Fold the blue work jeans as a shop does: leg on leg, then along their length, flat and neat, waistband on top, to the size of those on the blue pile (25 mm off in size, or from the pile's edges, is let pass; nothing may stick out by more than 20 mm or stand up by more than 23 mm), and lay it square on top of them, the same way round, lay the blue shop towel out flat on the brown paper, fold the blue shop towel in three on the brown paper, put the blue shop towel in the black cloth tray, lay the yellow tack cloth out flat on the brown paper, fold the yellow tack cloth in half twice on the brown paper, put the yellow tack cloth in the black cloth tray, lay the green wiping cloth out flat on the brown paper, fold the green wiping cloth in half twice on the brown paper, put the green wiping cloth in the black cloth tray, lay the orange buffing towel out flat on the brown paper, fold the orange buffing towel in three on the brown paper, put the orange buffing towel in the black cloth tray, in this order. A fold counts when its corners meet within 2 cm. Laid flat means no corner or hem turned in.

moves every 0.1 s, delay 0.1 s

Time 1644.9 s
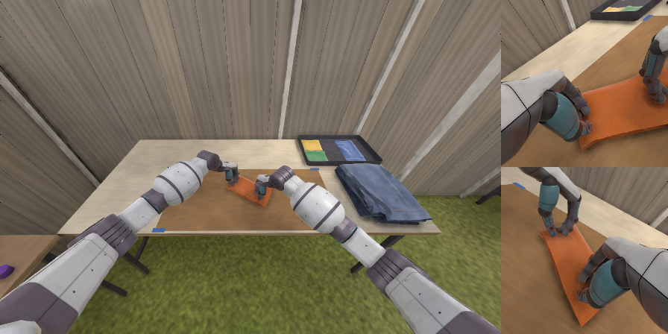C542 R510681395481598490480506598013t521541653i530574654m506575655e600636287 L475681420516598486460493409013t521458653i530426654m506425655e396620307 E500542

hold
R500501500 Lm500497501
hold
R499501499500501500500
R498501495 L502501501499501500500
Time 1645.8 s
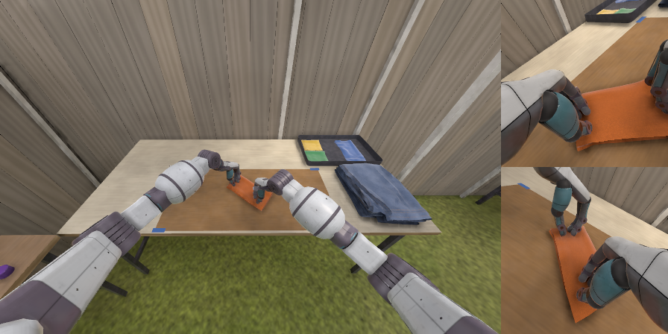C542 R507681390481598490481506598013t521541653i530574654m506575655e600638285 L477681421515598485455493411013t521458653i530426654m506425654e398619308 E500542

R493501489m501500500 L505501501500503500500
R493501489 L505501501500503500500
R493501489 L505501500500503500500
R492502489 L506501499500503500500e501497504
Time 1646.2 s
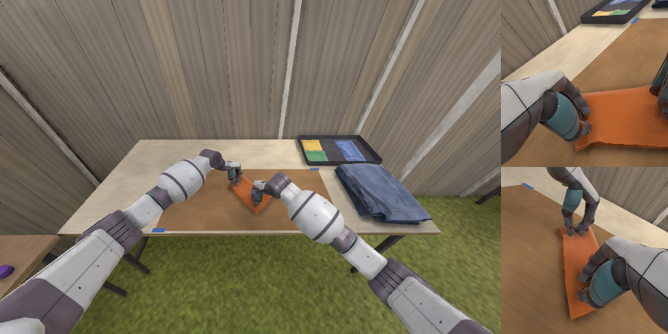C542 R505681385481598490482507598013t521541653i530574654m507575654e600639282 L478681421515598484452493413013t521458653i530426654m506425654e400619309 E500542

R491502489 L507501499499503500500m499498501
R491501489m499500500 L507501499499503500500m499498501
R492501490 L507501499500503499500m500498501
R492501490 L507501498500502499500m500498502
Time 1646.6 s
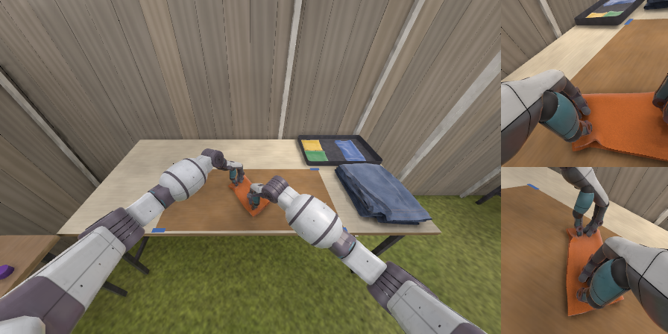C542 R501681380481598490482507598013t521541653i530574654m506574654e599641280 L481681420514598483448493415013t521458653i530426654m505425654e401618311 E500542

R491501490 L507501498500502500500
R491501490 L507501498500503500500
R492502490 L507501497500503500500
R492502490e499502497 L508501496499503500500
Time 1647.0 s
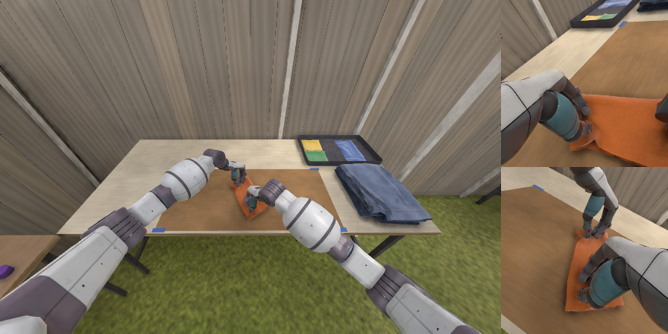C542 R498681376481598490482507598013t521541653i530574654m506575654e598643279 L484681419513598483444493417012t521458653i530426654m506426655e402618311 E500542

R491501490 L509501495
R490501491m500500501 L508501495500502500500t500500501
R490501491 L508502494500502499500m500498501
R490501491 L508501494500502499500
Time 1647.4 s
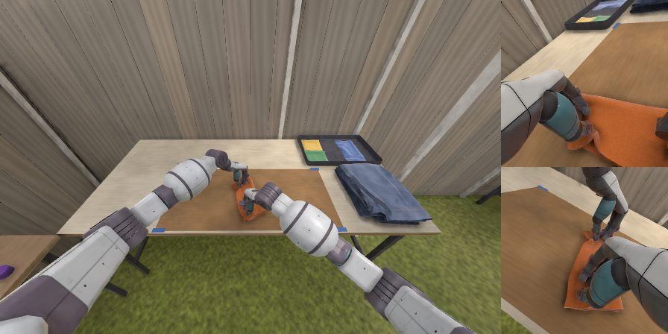C542 R494681372481598490482507598013t521541653i530574654m506574654e596644277 L487681417512598483442493419013t521459653i530426654m506425655e403618311 E500542

R490501491 L509501493499502500500t501500500m500498500
R490501491 L509501493499502500500
R491501492m500501500 L509501494
R495501495 L506502496500501500500
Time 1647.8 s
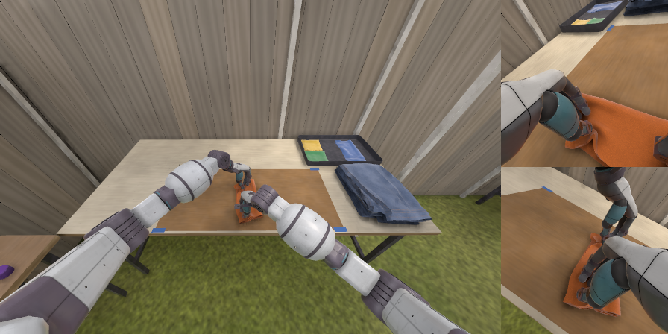C542 R490681368481598490482507598013t522541653i530574654m506574655e594645276 L491681415512598482439493421013t521459654i530426654m506425654e403619311 E500542

R498501498 Lt501499499
Lm501498501
hold
R500502500500501500500 L500501500
R499502500500503500500 L500501500499503500500
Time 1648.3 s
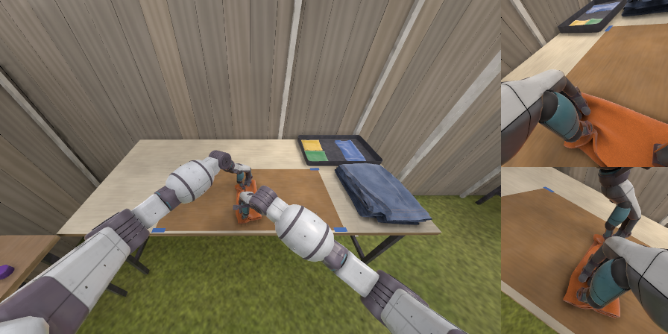C542 R489681368481598490482507598013t522542653i530574654m506575654e594646276 L491681414512598482439493421013t522459653i530426654m506425654e404620311 E500542

R499501500500506500500m501501501 L500501500500506500500
R499501500500507500500 L500501500500508499500m499499501
R498501500500507500500 L499501500500508499500t500498500i500501500m499500500
R498501500500507500500 L499501500500508500500t500496499i500503499m499501499
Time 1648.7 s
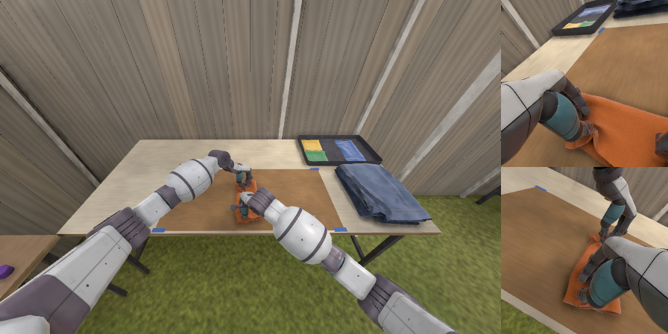C542 R489681368480598492491507599013t521542653i530574654m506575655e592647275 L491681414511598481432493427013t522459653i530426654m506425655e404619312 E500542

R498502501500507500500 L499501501499508500500t500496499m500501499
R498501501500507500500 L499501501499507500500m500501500
R498501500500507500500m499500500 L498501501500507500500
R498501500500507500500i501501501e494503499 L498501500500508500500
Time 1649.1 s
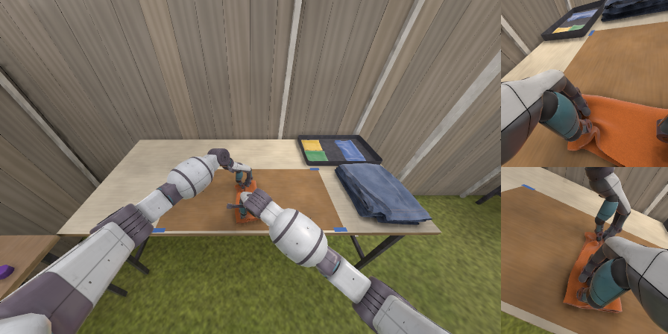C542 R488681368480598494501507600013t521542653i530574654m507575655e588649273 L491681414508598480424493435007t522455652i530428653m506426654e406617314 E500542

R499501501500507500500 L498501500499508500500
R499502501500507500500 L499501501499507500500
R499501501500506500500i499500499 L500501501500507500500i500499500
R499501500500504500500 L500501500t500501500
